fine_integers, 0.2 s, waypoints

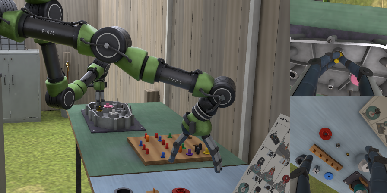R 706 -236 134, 0 -1 -100, 94 -34 0, 126, tips 0 -75 146, 12 74 147, -12 74 147. L 215 664 76, 2 -7 -100, -38 92 -7, 3, tips 0 10 145, 12 -5 146, -12 -14 147. Base. Camera 668 -1392 567, -10 97 -20, 99 11 3
70612,-23598,13393,25671,18036,-92,12610,0,-7485,14559,1152,7363,14674,-1151,7363,14674,21496,66419,7557,-6115,30715,-1171,259,0,1015,14510,1151,-510,14598,-1152,-1399,14679,0,0,0

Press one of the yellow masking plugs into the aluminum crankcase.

70609,-23624,13380,25676,18040,-95,12610,0,-7483,14560,1152,7360,14675,-1151,7360,14675,21508,66374,7520,-6116,30717,-1190,0,0,120,14153,1151,-77,14353,-1152,-390,14370,3,1,2
